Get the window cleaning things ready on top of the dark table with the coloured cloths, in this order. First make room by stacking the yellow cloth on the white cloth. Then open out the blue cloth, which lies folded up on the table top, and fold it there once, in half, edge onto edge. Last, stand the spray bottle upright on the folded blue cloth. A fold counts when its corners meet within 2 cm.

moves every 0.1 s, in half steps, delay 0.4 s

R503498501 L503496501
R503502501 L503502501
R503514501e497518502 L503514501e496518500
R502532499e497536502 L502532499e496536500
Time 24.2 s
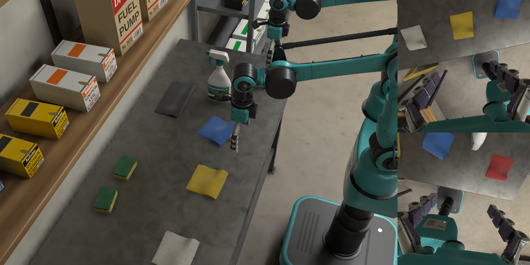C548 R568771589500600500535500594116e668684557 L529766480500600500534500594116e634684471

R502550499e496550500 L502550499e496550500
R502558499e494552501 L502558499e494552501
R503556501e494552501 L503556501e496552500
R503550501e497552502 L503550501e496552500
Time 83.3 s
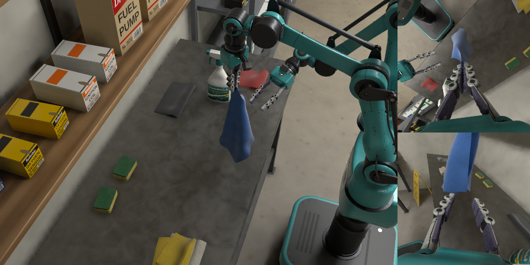C548 R549794547433538436431500572042e663704560 L525750525500600500423500436002e621708483

R473512472
R477512476
R487508485
R495502491500500500503
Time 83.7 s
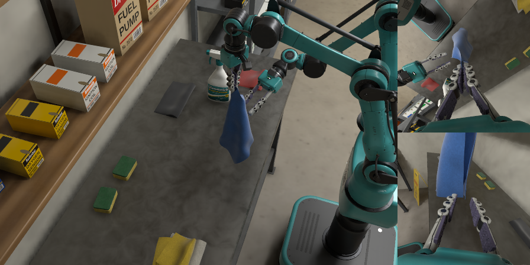C548 R541796542434539435430500571034e656706561 L525750525500600500423500436002e621708483

R501498497500500500503
R503496498500500500466
hold
hold
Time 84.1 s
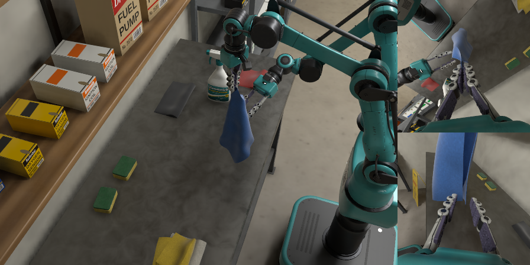C548 R537798539434538435430500571034e652708561 L525750525500600500423500436002e621708483

hold
hold
hold
hold
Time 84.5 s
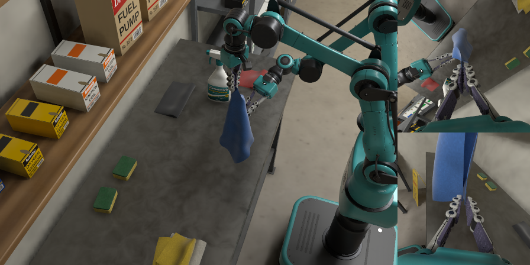C548 R537798538434539435430500571002e652707561 L525750525500600500423500436002e621708483

hold
hold
hold
hold
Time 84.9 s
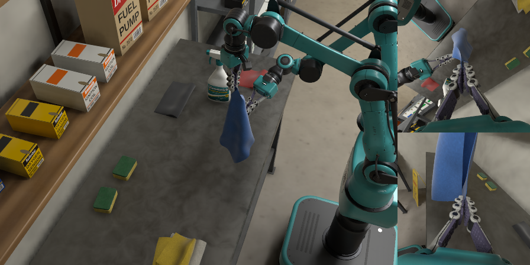C548 R537798538434539435430500571001e652707560 L525750525500600500423500436002e621708483

hold
R505490502503498498500 L502496496500514500500
R509482504507496496500 L504496491500532500500
R513474506508496493500 L505496485500554500500
R515472505508496493500 L508498482500570500500
R515474505508496493500 L509498479500582500500
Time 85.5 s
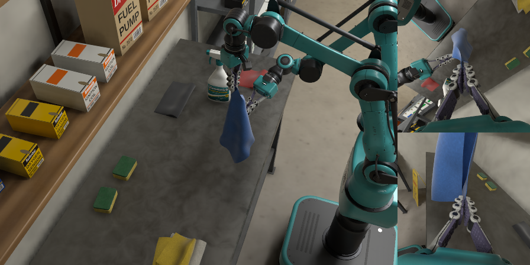C548 R537797538435539435430500571001e653707560 L525750525501600500422500438002e621708483

R513476506508494493500 L510498478500586500500
R513476506508494493500 L512498477500588500500
R515474505509494492500 L512498477500588500500
R515472503509494492500 L510498478500590500500
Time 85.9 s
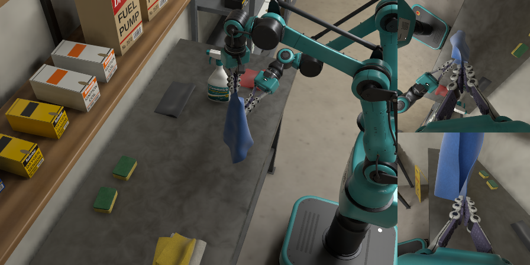C548 R540793540438545436428500569001e659705559 L526750522500600500404500472002e622708481

R517472502509494492500 L510498478498590501500
R517472502509494492500 L509498476498590501500
R517472502509494492500 L510500473500590500500
R516474500511494491500 L513500470500590500500
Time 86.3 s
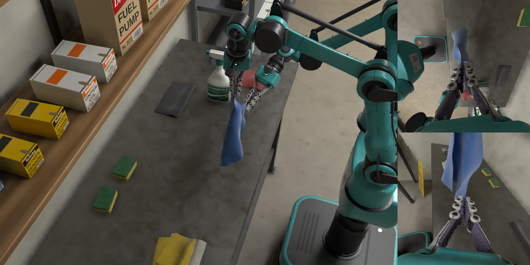C548 R542789541443552436425500566001e664704558 L527751518500600500403500525002e625707479

R517474497511494491500 L515502466500590500500
R517474497513494490500 L515502466500592500500
R517474497513492490500 L515504466500592500500
R519476496513492490500 L514504469500592500500
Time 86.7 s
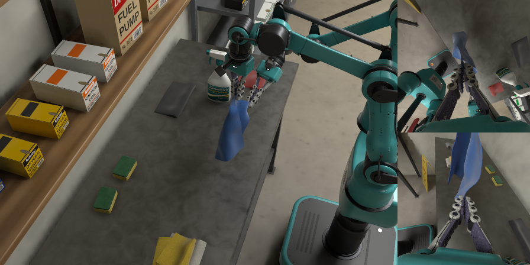C548 R544785541448558437423500564001e669703556 L529751514500600500431500572002e628706478

R519478496513492490500 L516506468498592501500
R519478494513494490500 L517506470498594501500
R522478494513492490500 L517506470500594500500
R524478493516492488500 L519508469499592498500
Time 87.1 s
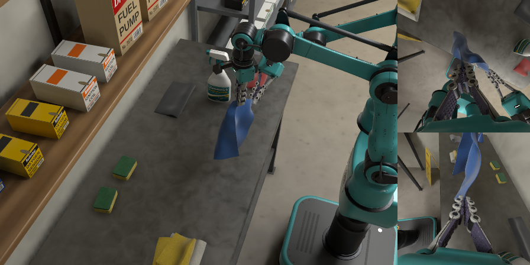C548 R547781540455566440420500560001e673703555 L531752508500600500479500598002e632704475

R526480492519490489500 L521514465499590498500
R527480491523490487500 L524520461498590501500
R531480489526488485500 L528522461500590500500
R533480488528488484500 L530524460500590500500
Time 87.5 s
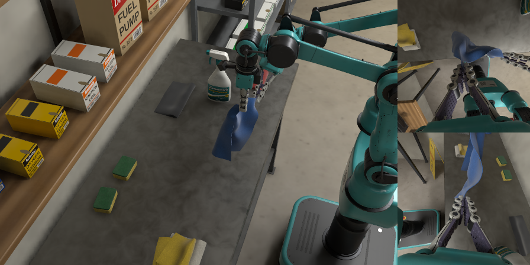C548 R550778539462574444418500557001e675703554 L534754502500600500535500594002e636704474

R533482488528488484500 L528526461500590500500
R533486488526488485500 L528528464500590500500
R533490488526488485500 L527528466498588501500
R533494488528490484500 L525528467498580501500
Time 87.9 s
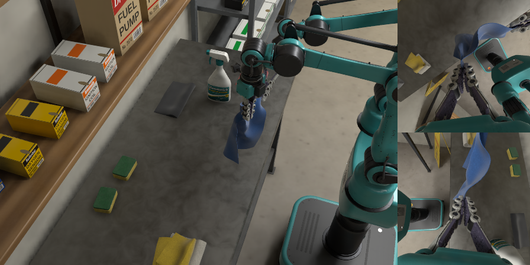C548 R555775538472584454414499551001e678702554 L538758495500600500579500562002e642703471

R532498491529490486500 L523528468498568501500
R532502491529490486500 L523534468499554498500
R532506491528490489500 L525540467499544498500
R530510492528490489500 L526544469500538500500
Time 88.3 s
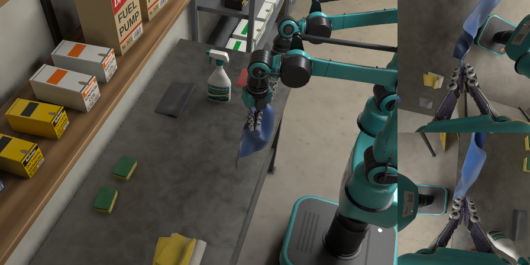C548 R560773536483593467411500545001e678702553 L542764489500600500599500513002e648702470

R528512493528492489500 L526542469500536500500
R528514493527492487500 L524538473500532500500
R524512493525492488500 L518532476500528500500
R517508497517494493500 L512520484500518500500
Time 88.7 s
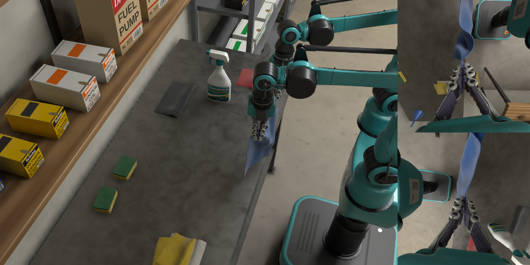C548 R565775534492598484408499539001e677702553 L546771483500600500599500483002e652702469

R511502499
hold
R505498502500500500500
R503498501
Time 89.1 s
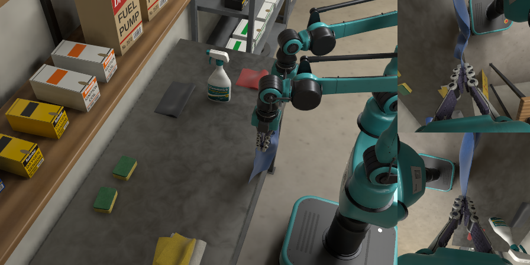C548 R569777533499600498406500535001e675703552 L549778478500600501594500467002e655703469

hold
hold
hold
L504496502
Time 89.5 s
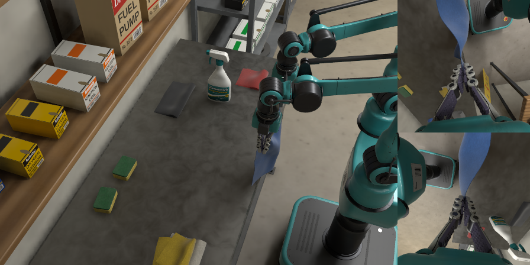C548 R570778533500600499406500535001e675703552 L549778478500600500594500466002e655703469

hold
hold
hold
hold
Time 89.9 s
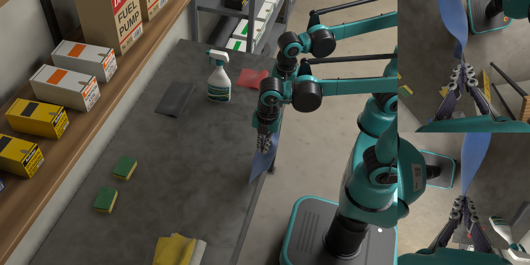C548 R569778532500600499406500535001e675703552 L549778478500600500594500466002e655703469

hold
R484508509 L484508509
R462520517 L462520517
R429538529 L428538527
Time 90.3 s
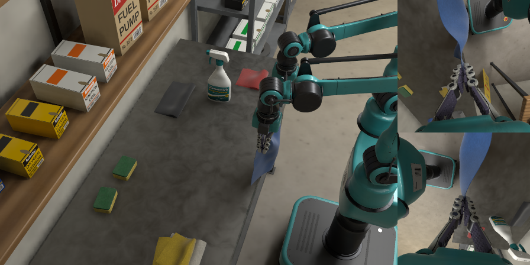C548 R569778532500600499406500535001e675703552 L549778478500600500594500466002e655703469

R406550537 L403550536
R393558542 L390558542
R388562545 L387562544
R390568542502498503500 L391568543502502503500
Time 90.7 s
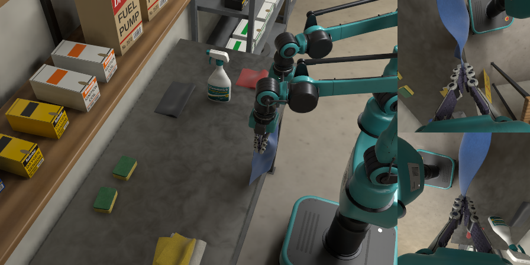C548 R564781535500600499406500535001e669703551 L543781481500600500594500466002e648702470

R395574539503496505500 L396572540501506506500
R405580536505490509500 L406580537503512510500
R414586535504484511500 L417586531502516512500
R421590536506480515500 L425590529503518514500
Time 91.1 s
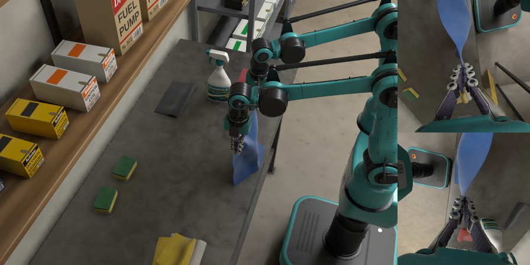C548 R544793543500600499406501535001e649708551 L523793488501600500594499465002e626706473

R425592534506480515500 L429592529504520516500
R427588530505482513500 L429590529503518514500
R430584526505488509500 L430586526502514512500
R430580526504492507500 L430582526
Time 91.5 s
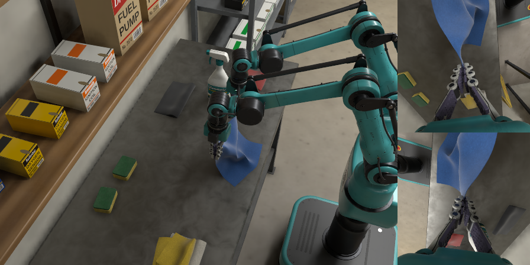C548 R527808549495600501404495527001e634716551 L507809494495600502591505458002e610712476

R431576528 L430576526
R431570528502494503500 L428568527501504502500
R430562531502490503500 L428560527500510504500
R432552530506478506500 L430550526499524510500
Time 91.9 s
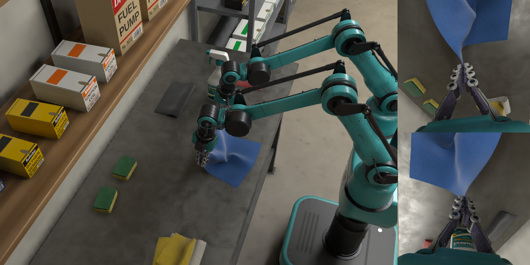C548 R514824554489599504402489519001e621725552 L494825499489599504586512450002e597721479

R433542529509466511500 L432540527499534514500
R441530522509464511500 L442530524499536514500
R452520516509470511500 L454520519498530513500
R471510510506480506500 L473510513499520510500
